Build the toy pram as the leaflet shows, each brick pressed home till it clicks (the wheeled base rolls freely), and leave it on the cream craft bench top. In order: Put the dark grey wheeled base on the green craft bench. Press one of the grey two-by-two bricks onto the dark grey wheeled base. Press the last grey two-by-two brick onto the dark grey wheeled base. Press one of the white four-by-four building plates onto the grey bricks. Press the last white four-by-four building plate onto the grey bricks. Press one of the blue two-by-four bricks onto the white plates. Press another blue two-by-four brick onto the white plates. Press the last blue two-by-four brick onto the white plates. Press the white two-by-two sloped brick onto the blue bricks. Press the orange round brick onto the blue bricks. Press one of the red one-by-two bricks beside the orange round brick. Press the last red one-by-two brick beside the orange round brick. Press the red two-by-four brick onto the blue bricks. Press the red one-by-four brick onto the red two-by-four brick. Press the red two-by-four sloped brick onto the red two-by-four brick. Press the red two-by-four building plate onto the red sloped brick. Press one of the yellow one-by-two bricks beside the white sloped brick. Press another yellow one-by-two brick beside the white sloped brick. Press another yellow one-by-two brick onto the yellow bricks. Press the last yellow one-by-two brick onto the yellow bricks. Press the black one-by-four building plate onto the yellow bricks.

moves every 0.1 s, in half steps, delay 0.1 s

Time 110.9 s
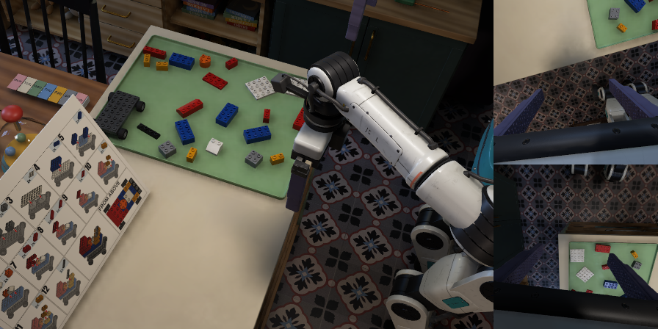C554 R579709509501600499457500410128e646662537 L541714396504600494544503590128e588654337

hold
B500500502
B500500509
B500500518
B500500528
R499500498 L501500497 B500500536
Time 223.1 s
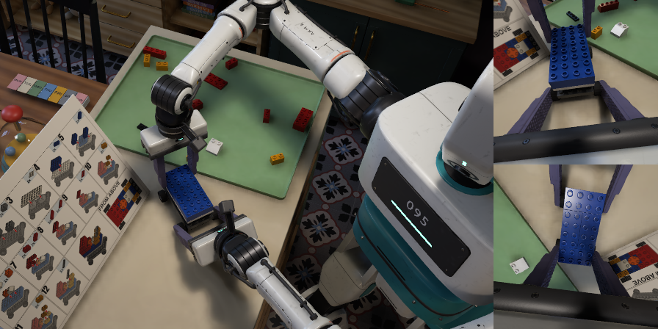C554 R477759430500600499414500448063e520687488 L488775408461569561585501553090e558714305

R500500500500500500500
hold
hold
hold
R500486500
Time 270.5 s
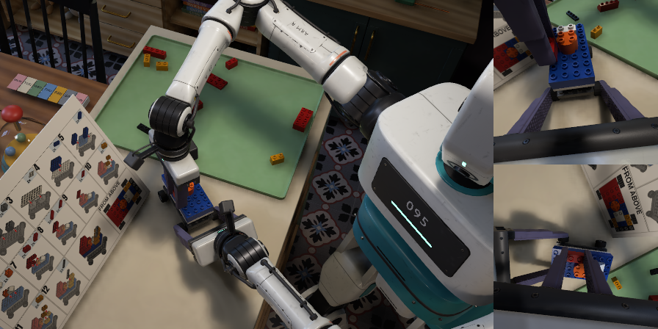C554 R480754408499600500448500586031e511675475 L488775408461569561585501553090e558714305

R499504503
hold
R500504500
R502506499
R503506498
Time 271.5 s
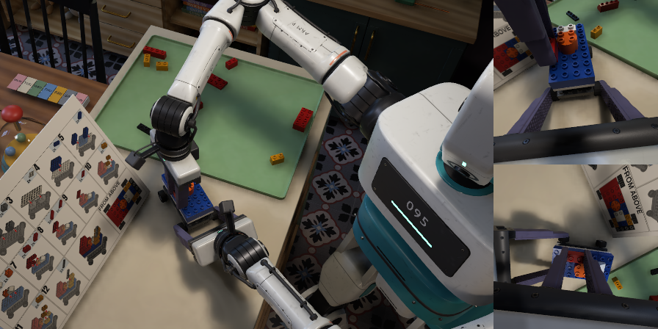C554 R480754408498600499448500586031e511675476 L488775408461569561585501553090e558714305

R497502502
R497502499
R498502497
R500502496
R502502496
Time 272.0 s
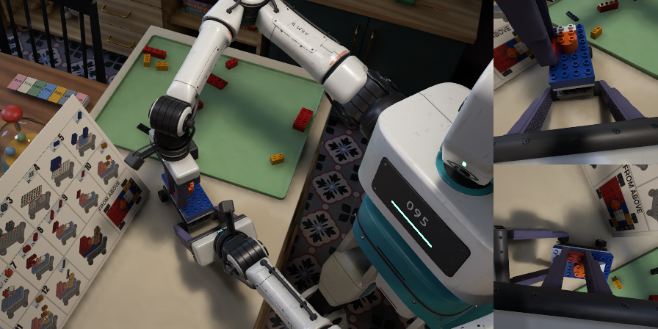C554 R480754409499600500448500586031e511675475 L488775408461569561585501553090e558714305

R504502500
R505502504
R503502505
R500502507
R496504505
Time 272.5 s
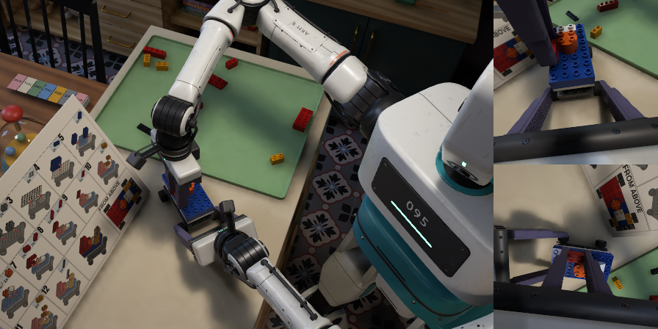C554 R480754409498600499448499586031e511676476 L489775408461569561585502553090e558714305

R494504501
R495504499
R497504495
R498504497
R500506500
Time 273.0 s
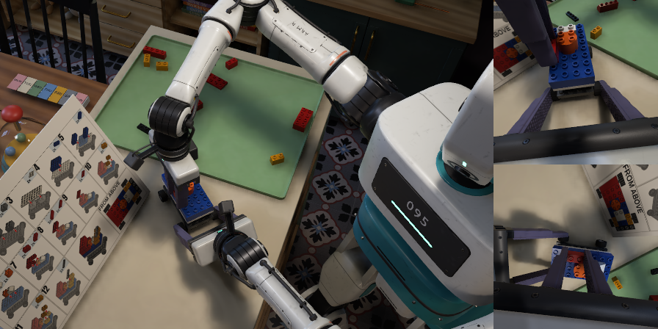C554 R480755409499600500448500586031e511675475 L488775408461569561585501553090e558714305

R501508502
R501510502
R501512502
R501514502
hold
hold
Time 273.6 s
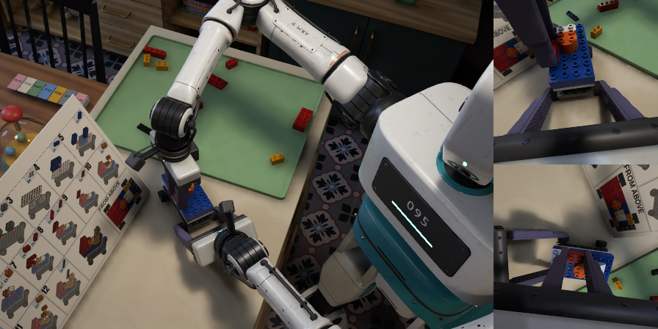C554 R480755409498600500448499586031e511675475 L488775408461569561585501553090e558714305

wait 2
R501510502
R498506501
hold
R498504501
hold
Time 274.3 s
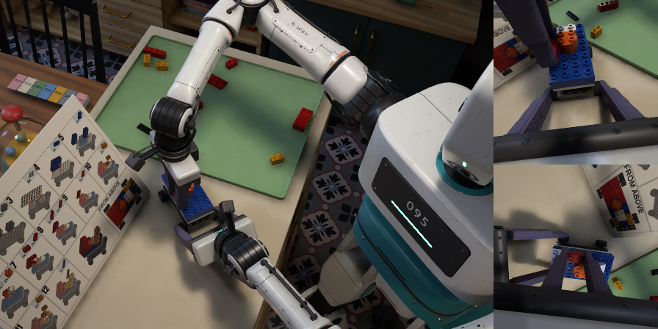C554 R480755409499600500448500586031e511675475 L488775408461569561585501553090e558714305

hold
hold
hold
R500500500
hold
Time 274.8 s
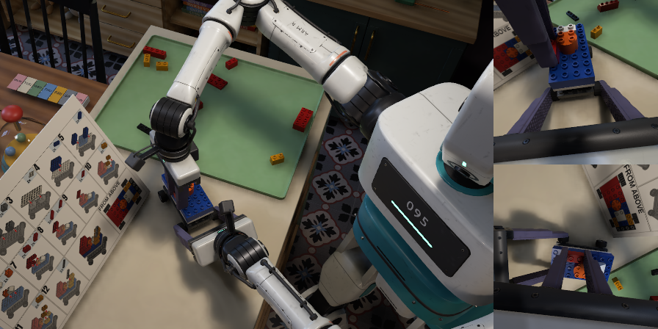C554 R480755409499600500448500586031e511675475 L488775408461569561585501553090e558714305

hold
hold
R500500500500500500515
R500500500500500500505
hold
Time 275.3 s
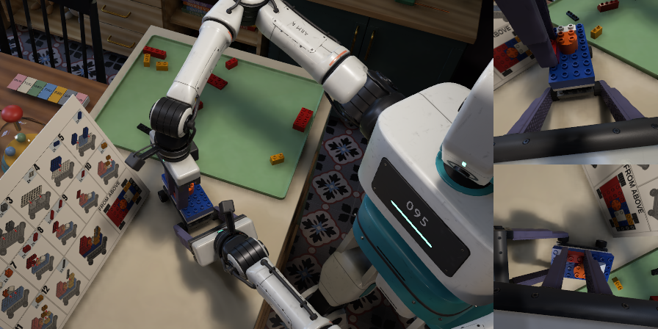C554 R480755409499600500448500586031e511675476 L488775408461569561585502553090e558714305

hold
hold
hold
R500492500
R500470500
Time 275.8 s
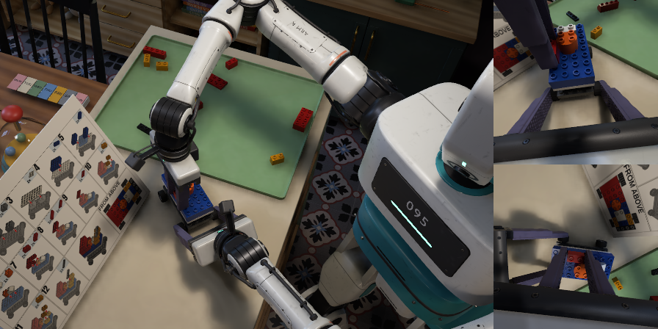C554 R480755409499600500448500586036e511675476 L488775408461569561585501553090e558714305

R503452512500504500500
R510450543500514500500
R517464571500522500500
R522486587500528500500
R524502595502532499500
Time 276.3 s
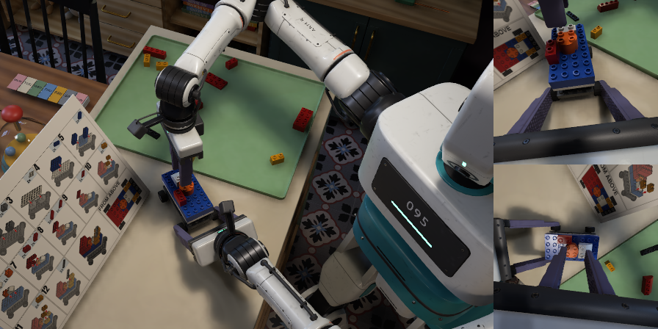C554 R483744419498600499459500591036e517679484 L488775408461569561585501553090e558714305

R525512599502532499500
R524518602502532499500e563618532
R524520602503532498500e568600524
R527518603503532498500e571566521
R526518601503534498500e573538521
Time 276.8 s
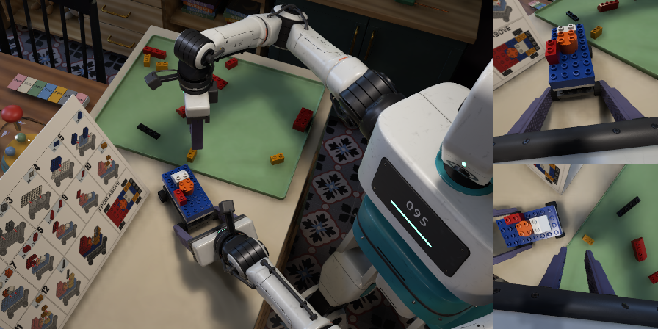C554 R489748445498600499488501599036e535710496 L488775408461569561585501553090e558714305

R523518601504534500500e572520520
R525516599504532500500e573518517
R527516600503532501500e569518510
R526516601502532499500e565514508
R523514601502532499500e553512503
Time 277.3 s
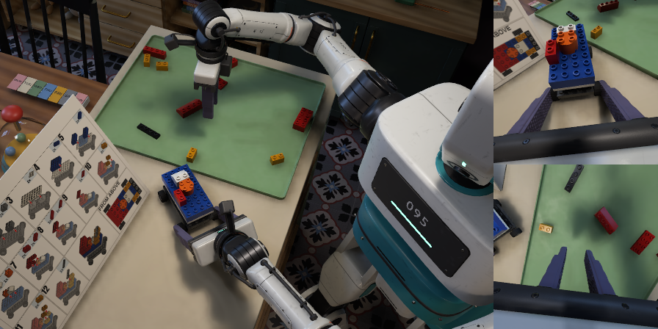C554 R494752469498600500516501599036e555718500 L488775408461569561585501553090e558714305

R521514602502532499500e548510502
R523516601503532501500
R523516601503532501500
R526516601502532499500
R527516603502532499500
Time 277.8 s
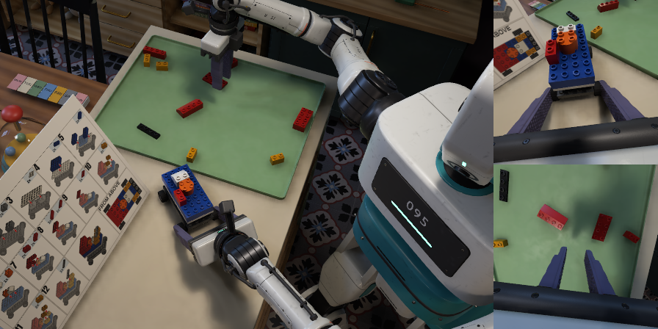C554 R500756498498600500548501588036e568721500 L488775408461569561585501553090e558714305

R526514601503532501500
R522514599504530500500
R519514591504528500500
R514512573503524501500
R509508550503516501500
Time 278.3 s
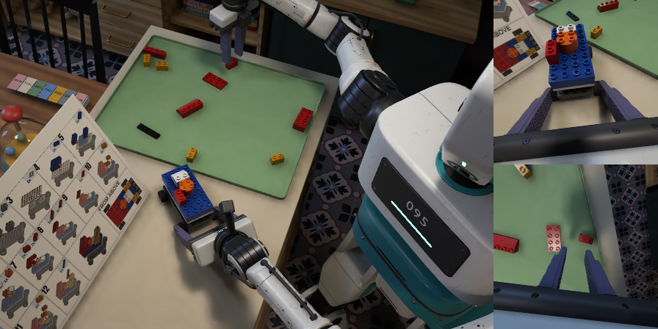C554 R506760524499600501570500571036e572720500 L488775408461569561585501553090e558714305

R504504526
R501500506
hold
hold
R500500500500500500512
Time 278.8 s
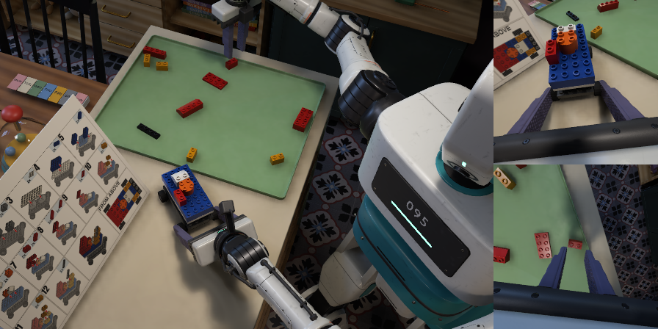C554 R507761529499600502574500568036e572719501 L488775408461569561585501553090e558714305

hold
hold
hold
hold
hold
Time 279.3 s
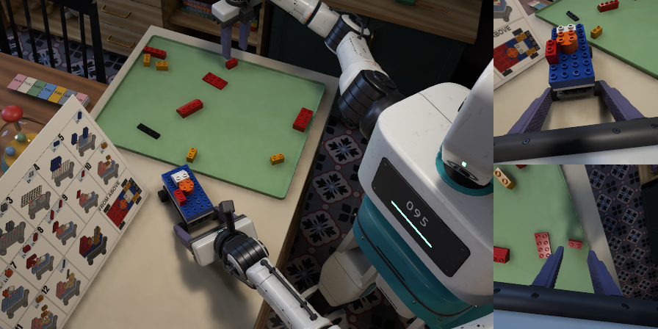C554 R507761529499600502574500568047e572719501 L488775408461569561585501553090e558714305

R497510499
R496532498500502500500
R498548497
R499550498
R499538498
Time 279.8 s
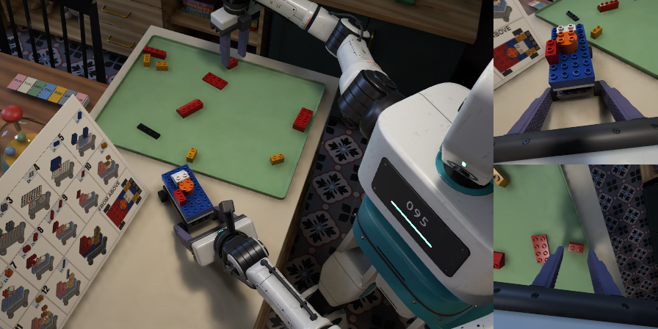C554 R506769528499600502574499567048e573721500 L488775408461569561585501553090e558714305

R499520498
hold
hold
R500498500500500500460
R500498500500500500460
R500500500500500500460
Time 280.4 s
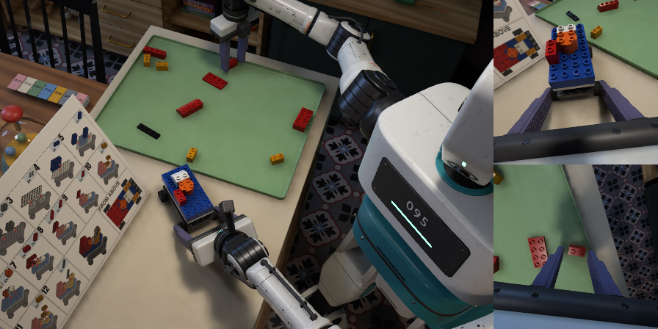C554 R506772528499600502574500567048e574723499 L488775408461569561585501553090e558714305

hold
R500500500500500500469
hold
R500498500
R503480501
R502454499
R498442473500492500500
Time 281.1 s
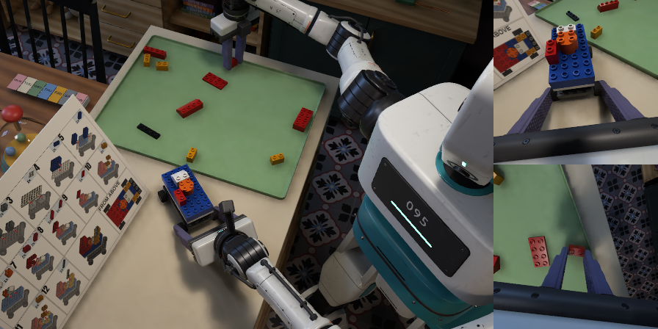C554 R506772528499600502574500567031e574722500 L488775408461569561585501553090e558714305

R493442437499480498500
R489456416499472498500
R487472408499468498500
R486484403497466499500
R486490399497464499500
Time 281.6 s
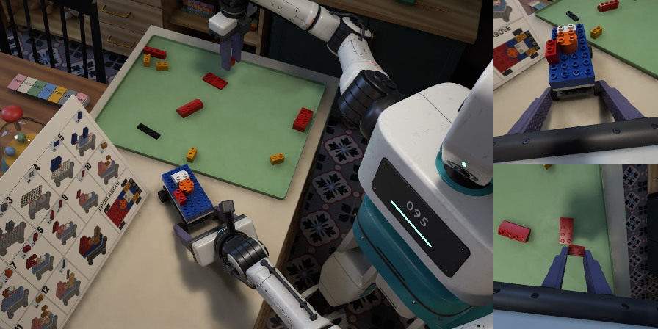C554 R505758512499600503560499580031e573721500 L488775408461569561585501553090e558714305

R485492397497464499500
R485492397497464499500
R485490397497464499500
R485486397497464499500e464484505
R485486397497464499500
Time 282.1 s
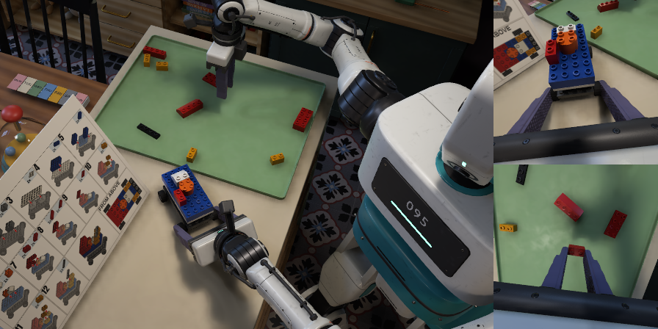C554 R502755487498600502533499594031e568721500 L488775408461569561585501553090e558714305

R483490398497464499500
R482490396497466499500
R486490394497466499500
R487488396498464501500
R485488397498464501500
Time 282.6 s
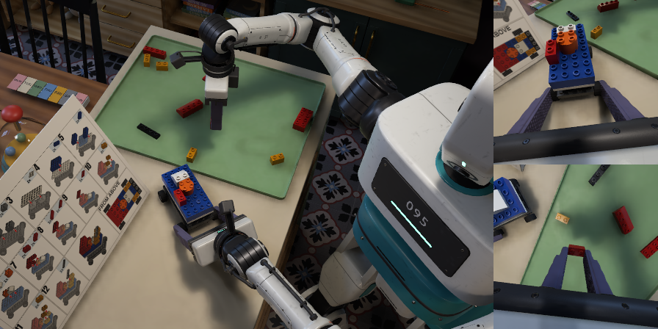C554 R499752457499600501497499600031e553714501 L488775408461569561585501553090e558714305

R485488397497464499500
R482490396497464499500
R482492399497466499500
R483492401497466499500
R486492415497470499500
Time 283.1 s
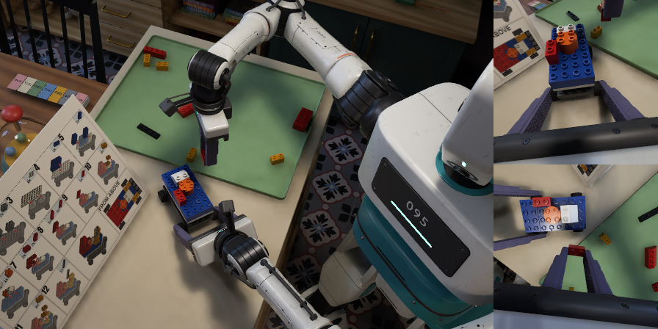C554 R495749430499600501464499593031e530698495 L488775408461569561585501553090e558714305

R490494433498478501500
R495498461497488502500e478468478
R498500485
hold
hold
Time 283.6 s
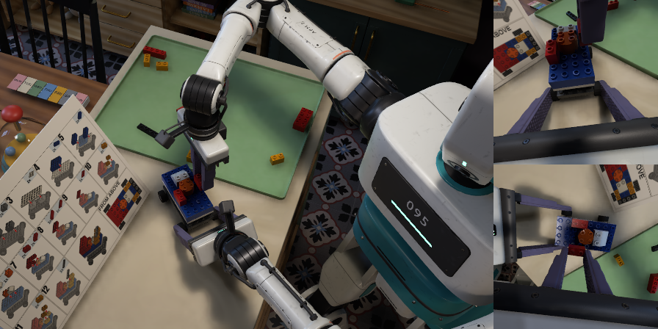C554 R493748416498600500449499586031e519686487 L488775408461569561585501553090e558714305

hold
hold
R498498501
hold
hold
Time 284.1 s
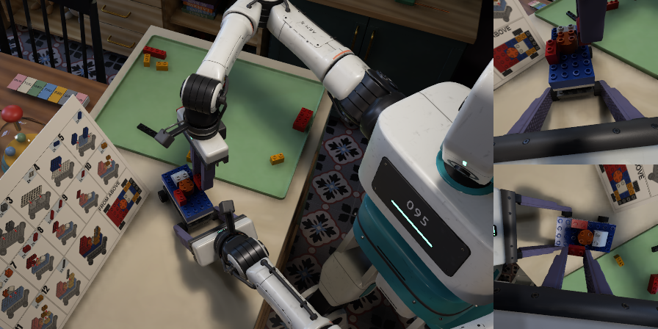C554 R493748416498600499449500586031e519686487 L488775408461569561585501553090e558714305

R502510499
R504520500
R503522501500498500500
R501518502
R500514500500500500500
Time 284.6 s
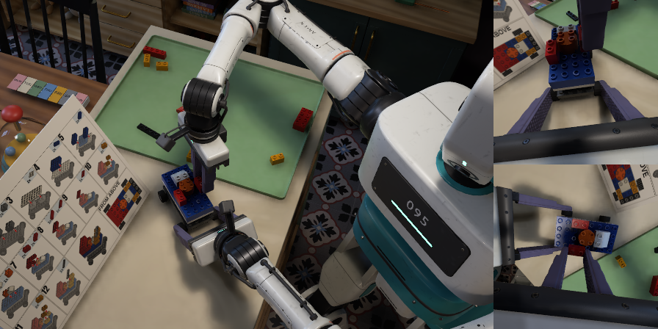C554 R494751416498600500448500586031e519686487 L488775408461569561585501553090e558714305

R500510500
R500506500
R499504498
hold
hold
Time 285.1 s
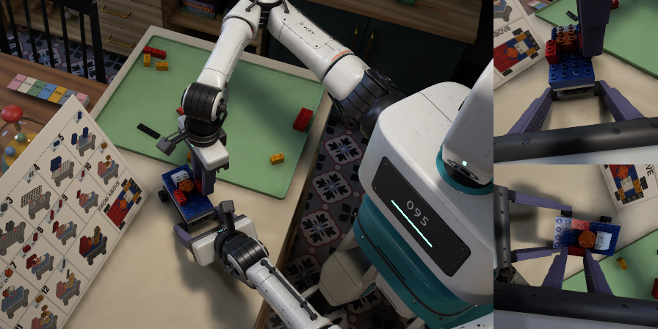C554 R494753416498600500448500586031e519687487 L488775408461569561585501553090e558714305

R497502502
R496502505
R497502502
R498502497
R501502495
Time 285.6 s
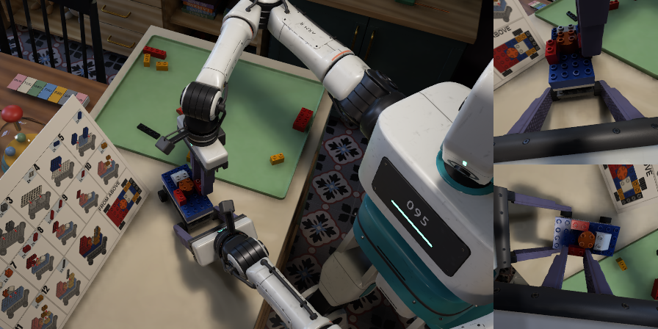C554 R493753416499600499448500585031e519687487 L488775408461569561585501553090e558714305

R505502497
R505502501
R505502504
R500502504
R498502504
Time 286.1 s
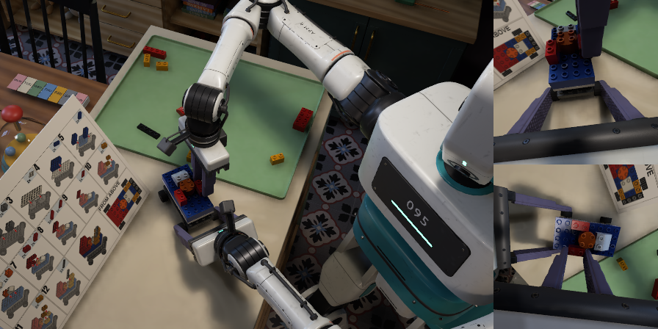C554 R494753416498600499448499586031e520687487 L489775408461569561585502553090e558714305

R498502501
R502504499
R502506499
R500508500
R500508500
